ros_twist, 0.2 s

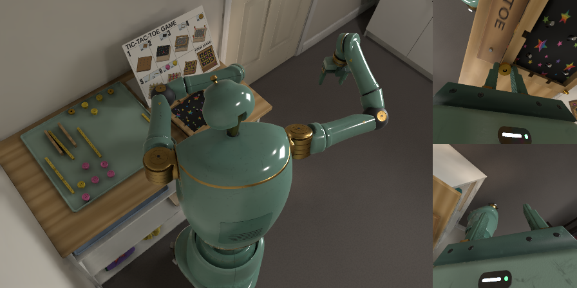R 405 -510 203, 0 0 -100, -17 -99 0, 75. L 463 -101 60, 2 1 -100, 73 68 2, 25. Base. Camera -499 257 1386, 50 -17 -85, -23 -97 5

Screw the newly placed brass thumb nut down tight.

right_twist: {linear: {x: 0.000, y: 0.000, z: 0.000}, angular: {x: 0.00, y: 0.00, z: 0.00}}
right_gripper: {position: 0.075}
left_twist: {linear: {x: 0.004, y: -0.003, z: 0.000}, angular: {x: 0.02, y: 0.00, z: -1.47}}
left_gripper: {position: 0.022}
cmd_vel: {linear: {x: 0.000, y: 0.000}, angular: {z: 0.00}}
